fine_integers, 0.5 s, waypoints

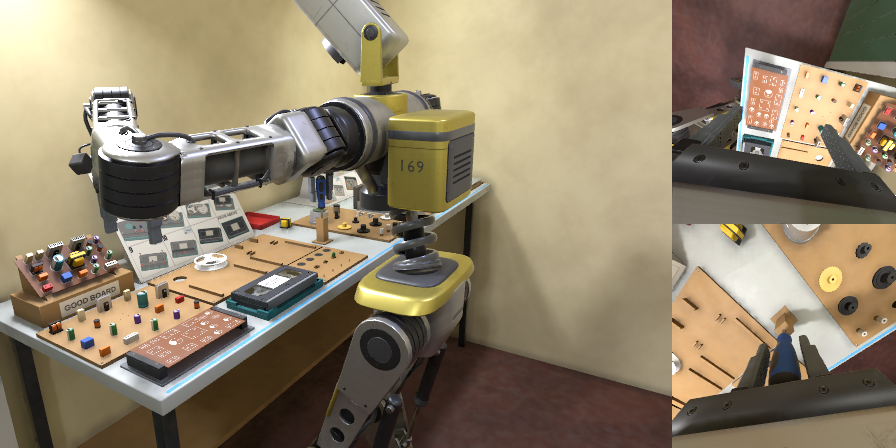R 397 -308 940, 0 0 -100, -50 -87 0, 42. L 324 375 1042, 0 0 -100, 100 0 0, 110. Base. Camera -421 881 1304, 52 -80 -30, -84 -54 -2
39717,-30780,94042,-30335,8152,15,4171,32418,37461,104171,-22191,-22230,-7,11000,0,0,0

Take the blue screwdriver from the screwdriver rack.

39647,-30733,93209,-30315,8153,-28,4171,32410,37467,104171,-22190,-22231,-7,11000,1,-1,0
